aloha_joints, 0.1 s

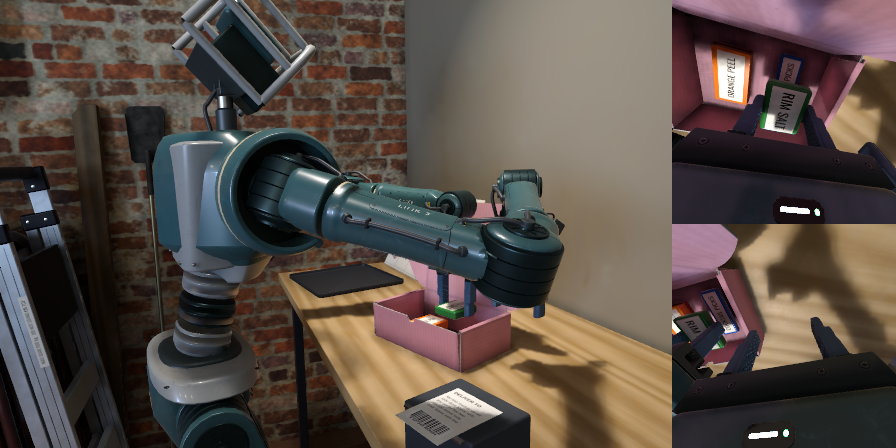R joints 64 53 -58 103 -103 103 -144, 456 -276 135, 0 0 -100, 15 -99 0, 72. L joints 83 -11 -91 64 -96 87 -96, 444 -132 93, 0 0 -100, 16 -99 0, 54. Torso joints 444. Base. Camera -169 -824 404, 44 89 -14, 89 -45 -4
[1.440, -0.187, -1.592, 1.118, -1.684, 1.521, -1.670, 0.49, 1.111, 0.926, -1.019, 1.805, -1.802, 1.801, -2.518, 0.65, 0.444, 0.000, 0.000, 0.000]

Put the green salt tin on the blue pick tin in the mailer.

[1.363, -0.200, -1.650, 1.069, -1.734, 1.439, -1.689, 0.41, 1.110, 0.926, -1.019, 1.805, -1.801, 1.800, -2.519, 0.65, 0.444, 0.000, 0.000, 0.000]
